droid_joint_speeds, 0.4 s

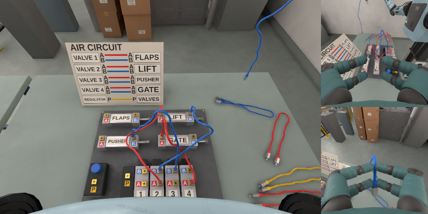R joints 51 69 -5 95 84 -78 83, 568 -420 1342, 81 28 -51, 33 -94 0, 2, tips 19 -8 109, 19 10 109, -19 11 107, -19 -11 107. L joints -18 69 45 86 142 -110 17, 351 417 1221, 9 -94 -34, -99 -10 1, 25, tips 19 21 109, 19 -21 109, -19 -21 109, -19 21 109. Torso joints 792. Base. Head 0 57. Camera 129 1 1478, 54 0 -84, 0 -100 0

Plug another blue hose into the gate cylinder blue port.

[0.06, -0.04, -0.06, -0.04, -0.03, -0.01, -0.01, 1.00, 0.000, 0.000, 0.000, 0.000, 0.000, 0.000, 0.000, 0.000, 0.000, 0.000, 0.000, 0.000, 0.01, 0.04, -0.06, -0.04, 0.01, 0.02, -0.03, 0.77, 0.000, 0.000, 0.000, 0.000, 0.000, 0.000, 0.000, 0.000, 0.000, 0.000, 0.000, 0.000, 0.000, -0.189, -0.020, 0.000, 0.00, 0.00]
